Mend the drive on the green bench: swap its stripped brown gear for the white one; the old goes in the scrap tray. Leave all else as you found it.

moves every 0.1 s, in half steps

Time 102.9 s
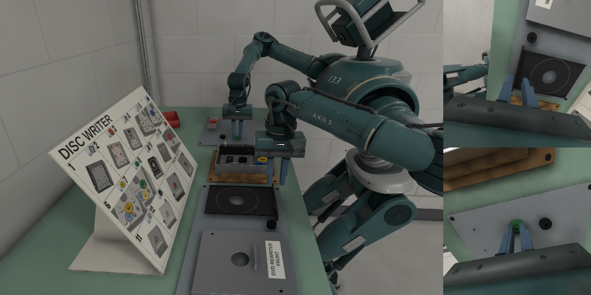C527 R514611494500600500400500508012e543532559 L533595392500600500400500508019e584551338

R500448500
R500428500
R506430487
R514448465
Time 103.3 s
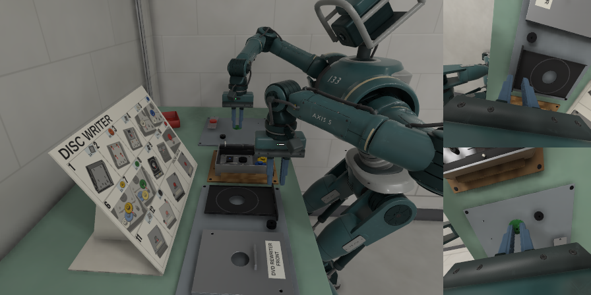C527 R515598493500600500400500508012e545527559 L533595392500600500400500508019e584551338

R524468439e494472451
R534484414
R541494402
R543496399
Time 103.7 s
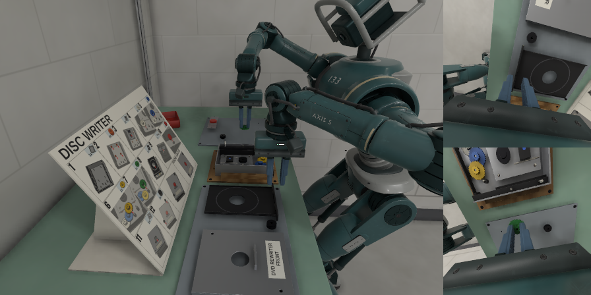C527 R520594479500600501400500508012e543522546 L533595392500600500400500508019e584551338

R542496401
R539498403
R533498420
R525498443e505494447
